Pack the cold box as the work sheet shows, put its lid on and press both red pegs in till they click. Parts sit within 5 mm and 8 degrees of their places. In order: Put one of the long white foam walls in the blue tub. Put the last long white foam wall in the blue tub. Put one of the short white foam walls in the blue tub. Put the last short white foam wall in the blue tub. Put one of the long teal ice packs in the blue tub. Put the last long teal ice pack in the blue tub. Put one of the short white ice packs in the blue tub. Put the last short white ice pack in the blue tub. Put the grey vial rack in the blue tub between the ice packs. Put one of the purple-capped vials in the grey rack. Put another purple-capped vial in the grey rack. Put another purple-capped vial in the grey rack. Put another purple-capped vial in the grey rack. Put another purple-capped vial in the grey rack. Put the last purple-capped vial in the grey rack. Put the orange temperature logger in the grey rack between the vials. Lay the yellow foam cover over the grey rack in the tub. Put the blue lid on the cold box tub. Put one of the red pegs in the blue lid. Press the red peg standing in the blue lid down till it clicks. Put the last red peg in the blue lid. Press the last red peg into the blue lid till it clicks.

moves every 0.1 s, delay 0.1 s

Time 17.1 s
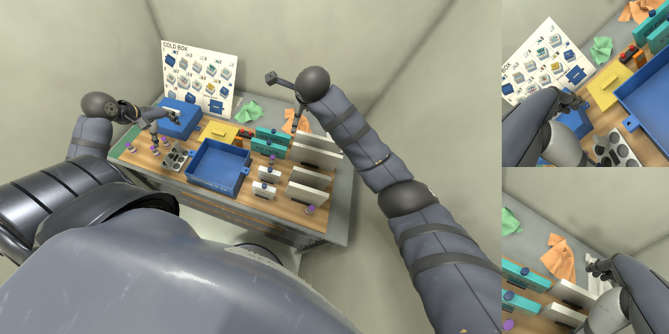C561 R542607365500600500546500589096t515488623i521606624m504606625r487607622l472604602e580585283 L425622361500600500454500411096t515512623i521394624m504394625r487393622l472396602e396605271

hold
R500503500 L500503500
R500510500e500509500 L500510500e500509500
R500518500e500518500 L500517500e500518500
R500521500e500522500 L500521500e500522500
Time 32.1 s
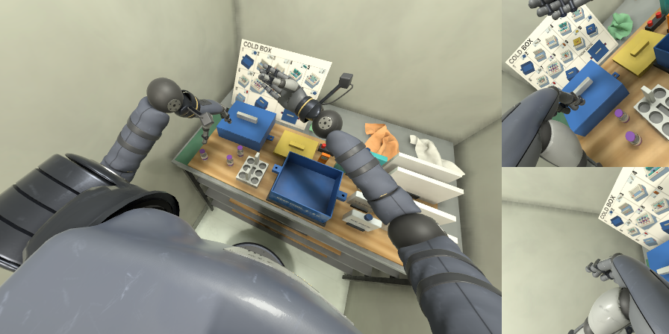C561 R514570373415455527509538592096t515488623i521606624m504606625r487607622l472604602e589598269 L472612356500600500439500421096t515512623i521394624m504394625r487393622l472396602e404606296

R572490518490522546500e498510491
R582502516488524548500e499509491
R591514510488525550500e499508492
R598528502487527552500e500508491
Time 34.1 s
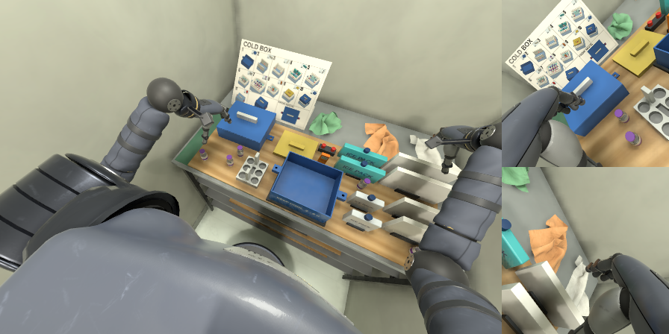C561 R649613330532595492526499597096t515488623i521606624m504606625r487607622l472604602e597607250 L472612356500600500439500421096t515512623i521394624m504394625r487393622l472396602e404606296

R504499486505511516500e503500497
R503499488504509512500e502500497
R502499491503507509500e501500497
R501499493502505507500e501500498
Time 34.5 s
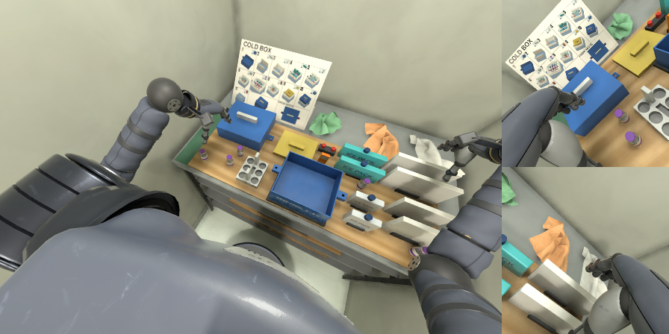C561 R649613324507600498542499591096t515488623i521606624m504606625r487607622l472604602e598607249 L472612356500600500439500421096t515512623i521394624m504394625r487393622l472396602e404606296

R501499496502502504500
hold
R500500500500500500500
hold
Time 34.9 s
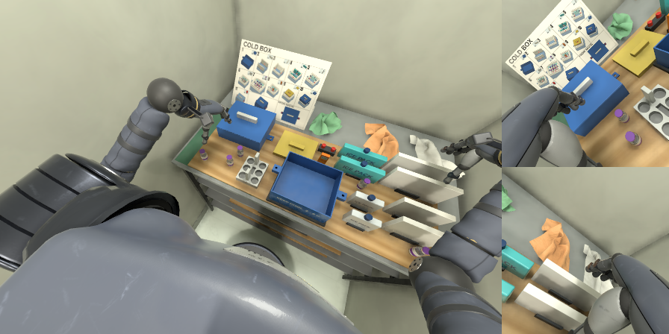C561 R649613322500600500546500589096t515488623i521606624m504606625r487607622l472604602e598607248 L472612356500600500439500421096t515512623i521394624m504394625r487393622l472396602e404606296

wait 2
Ri501500500r500495501
Rm501500500r500472499l501485506
Ri502500500m502500500r501440477l505454502
Rr502442452l507437477
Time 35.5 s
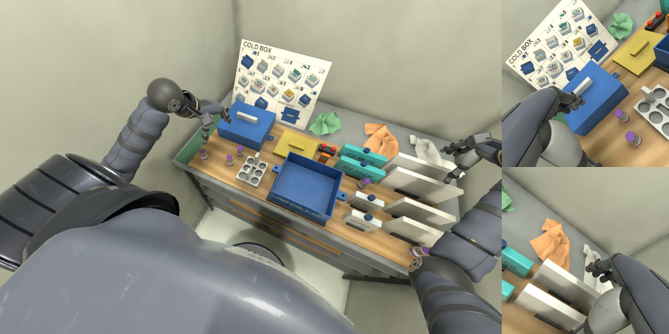C561 R649613322500600500546500589096t515488623i522605624m504606625r487597623l472601604e598607248 L472612356500600500439500421096t515512623i521394624m504394625r487393622l472396602e404606296

Rr505467448l506454454
Rr503493469l504482458
Rr500500492
Rr500500498l501500496
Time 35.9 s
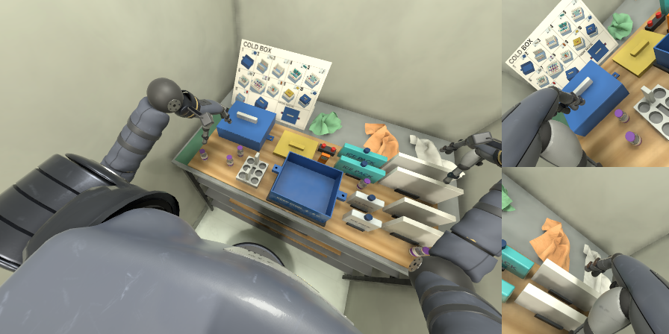C561 R649613322500600500546500589096t515488623i523606624m506606625r490540569l478538566e598607248 L472612356500600500439500421096t515512623i521394624m504394625r487393622l472396602e404606296

R503503500t500506501i501490501m500493500r499500498l500501498
R509510498t500512501i501485501m500488500l500501498
R513520497t500512501i500487500m500488500
R513532498t500513500i500489500m500488500r500500499
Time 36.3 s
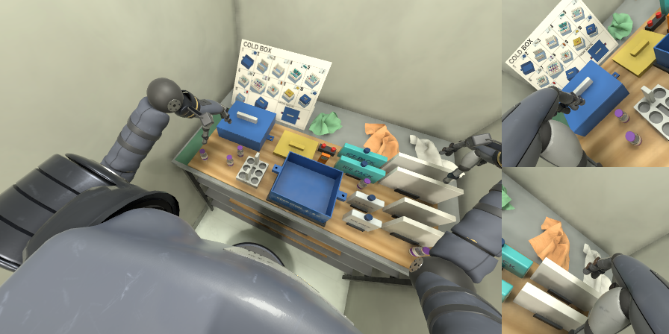C561 R651615322500600500546500589089t515494624i524596626m506600625r490540567l479539560e599607247 L473612356500600500439500421096t515512623i521394624m504394625r487393622l472396602e404606296

R510536498500499500500t500512500i500488500m500488500
R506531498t500513500i500487500m500488500
R502521499t500512500i500495500m500488500
R500510500t500504500i500496500m500495500
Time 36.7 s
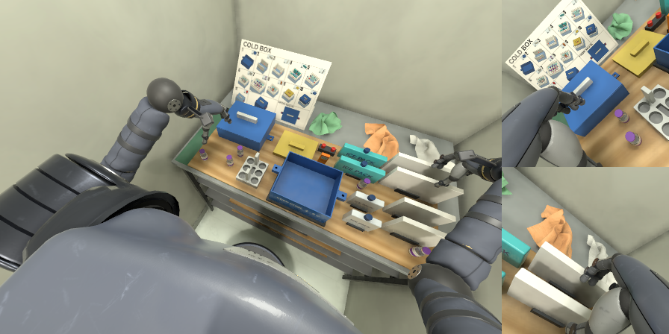C561 R656629321500600500545500589058t515510624i524580625m506584625r490540566l478539560e598610244 L472612356500600500439500421096t515512623i521394624m504394625r487393622l472396602e404606296

Rt500503500m500496500
hold
Rt500511498i499494499m500493498r500500498l500500498
R499505500t500504500i500495500m501495500r500501500l501500500
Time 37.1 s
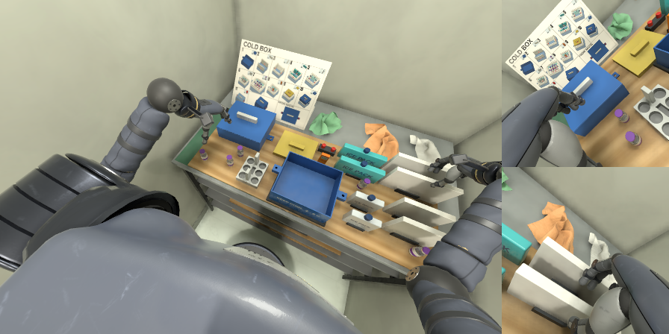C561 R656631321500600500545500589046t515516624i524576625m506577625r490540566l478539560e597610244 L472612356500600500439500421096t515512623i521394624m504394625r487393622l472396602e404606296

R499516501t500504500i500496500m501496500r500500501
R500522502t500502501i500497501m500497501r500500501l500500501
R500519502i500496500m500496500
R500513501t500504500i500495500m500495500
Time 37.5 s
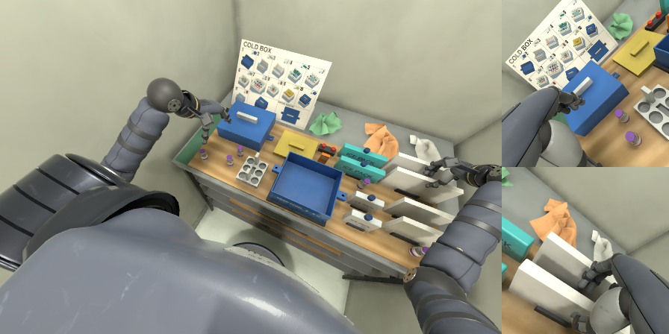C561 R656638321500600500545500589033t515523624i523570626m506571625r490540566l479539560e596612243 L472612356500600500439500421096t515512623i521394624m504394625r487393622l472396602e404606296

R501506500t500504500i500494500m500495500
Rt500505500i500495500m500495500
R500499500t500504500i500495500m500495500
Rt500504500i500494500m500495500
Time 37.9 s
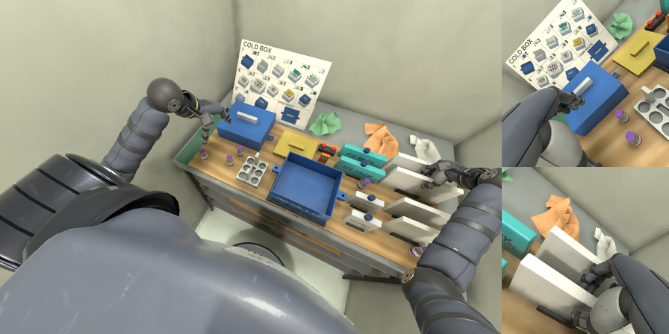C561 R656640322500600500545500589023t515527624i524564626m506565625r490540566l478539560e595612243 L472612356500600500439500421096t515512623i521394624m504394625r487393622l472396602e404606296

Rt500504500i500495500m500495500
Rt500504500i500494500m500495500
Rt499500500i500499500m500495500
Rt500507498i499496499m500498499
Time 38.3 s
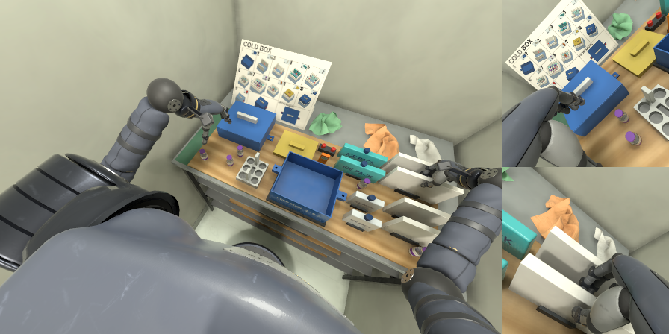C561 R656640322500600500545500589016t515529625i524559626m506560626r490540566l478539560e595612243 L472612356500600500439500421096t515512623i521394624m504394625r487393622l472396602e404606296

Rt501514495i499494497m499496497r500500497l501500498
Rt502520493i499491496m499494496
R500495500t502518494r500500497l501500497
R500482500500499500500t502517495i498491497m500492497r500500497
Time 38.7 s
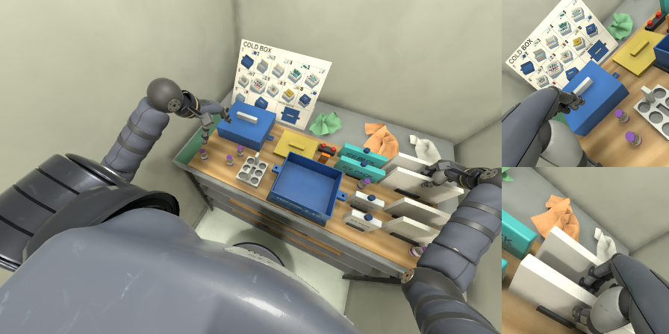C561 R656640322500600500545500589013t515531624i524559625m506559625r490540564l479539558e595612243 L472612356500600500439500421096t515512623i521394624m504394625r487393622l472396602e404606296

R500467499500498500500r500500497l501500498
R499456499500496500500r500500497l500500498
R494453499500494500500
R483459499500493500500r500500497l500500498
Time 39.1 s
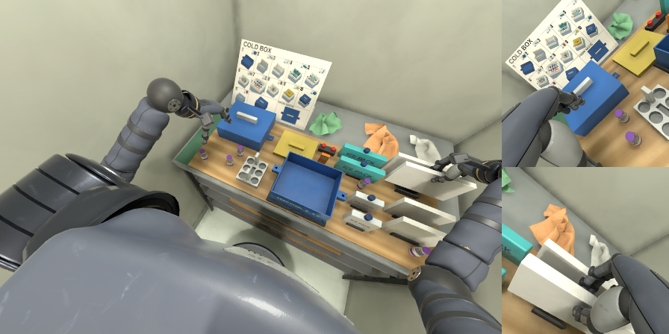C561 R655628321500600500542500591013t515531624i524559625m507559625r490540561l479539555e599609244 L472612356500600500439500421096t515512623i521394624m504394625r487393622l472396602e404606296

R469471498500493501500
R456486498499494501500r500501498l500501498e484511501
R447496499499494500500
R445501500500494500500
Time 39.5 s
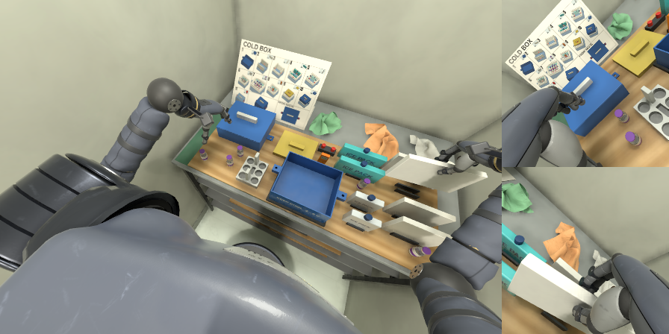C561 R643614321500600500533500594013t515531624i524559625m507559625r490540558l479540553e597609245 L472612356500600500439500421096t515512623i521394624m504394625r487393622l472396602e404606296

R446501499500494501500r499501499l500501499
R446500497500494501500e487512489
R447499497500494501500e491509488
R448499498499494501500m499492496r500501499l500501499e492507491
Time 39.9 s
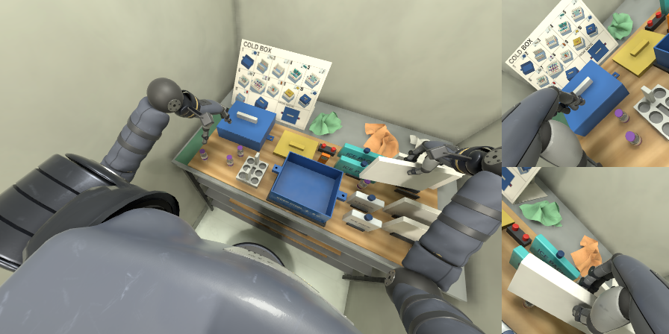C561 R619614320500600501524499597013t515531624i524559625m507559625r490541557l478541552e588616242 L472612356500600500439500421096t515512623i521394624m504394625r487393622l472396602e404606296

R449498499499494501500e496504493
R449499499500494501500e493505495
R449499499500494500500e496503495
R448499498500494500500e496503498
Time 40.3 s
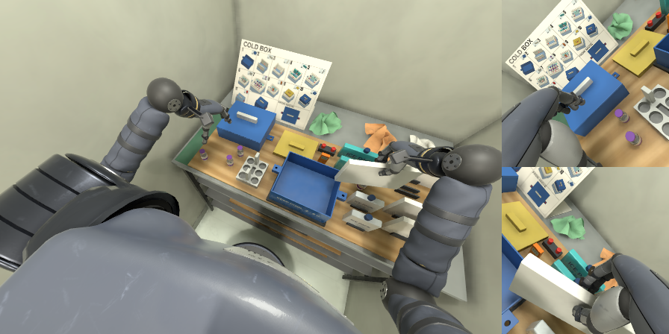C561 R596613320500600500515500599013t515531624i524559625m506559625r490542556l478542551e585619238 L472612356500600500439500421096t515512623i521394624m504394625r487393622l472396602e404606296

R449499497500494501500e495502501
R448499497500494501500e496501503
R447498497500494501500e497499506
R446499497500494501500e498498509
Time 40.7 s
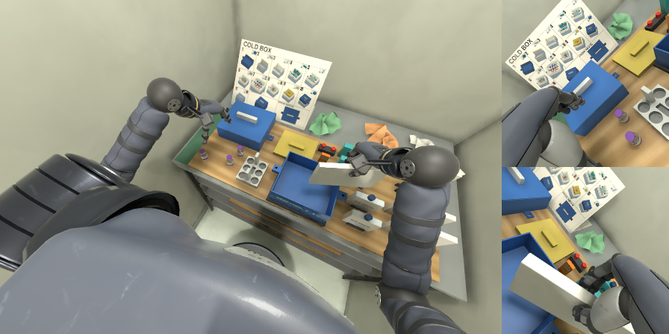C561 R573613319500600500506500600013t515531624i524559625m506559625r490542556l478542551e584620238 L472612356500600500439500421096t515512623i521394624m504394625r487393622l472396602e404606296

R450503498500494501500e502496509
R463508499500495500500e503497504
R478510499500496500500e499500500
R491506499e498501498
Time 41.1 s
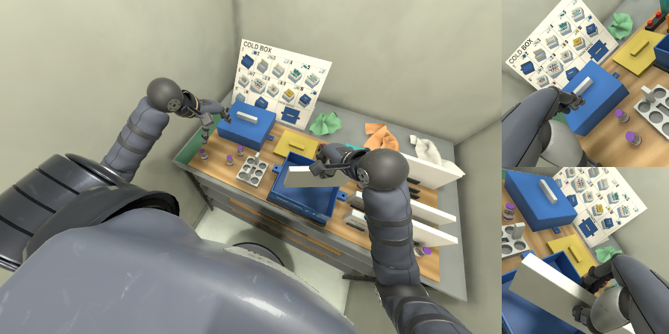C561 R553614318500600500498500600013t515531624i524559625m506559625r490542556l478542551e584618241 L473612356500600500439500421096t515512623i521394624m504394625r487393622l472396602e404606296

R497502500
R500500500500500501500
hold
hold
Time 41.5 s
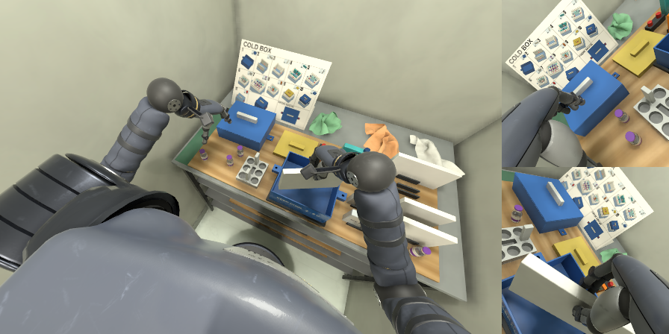C561 R550616318500600500496500600013t515531624i524559625m506559625r490542556l478542551e583619241 L472612356500600500439500421096t515512623i521394624m504394625r487393622l472396602e404606296

R500513499501501500500
R499524497502502501500
R497520493501508501500
R495510490501514500500
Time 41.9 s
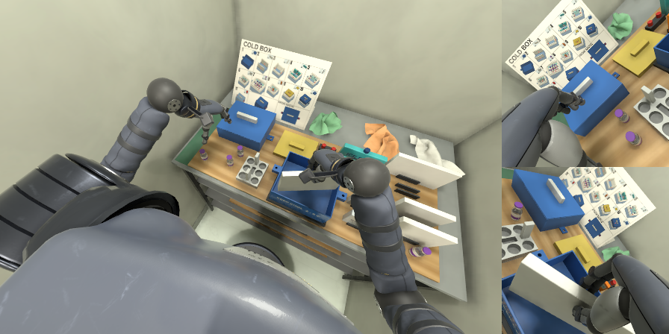C561 R550623317499600502499498600013t515531624i524559625m506559625r490542556l478542551e582621234 L472612356500600500439500421096t515512623i521394624m504394625r487393622l472396602e404606296

R493505489501516500500
R494504489500517500500e491504497
R494503489499517500500e497501501
R495503489499517500500e493502501
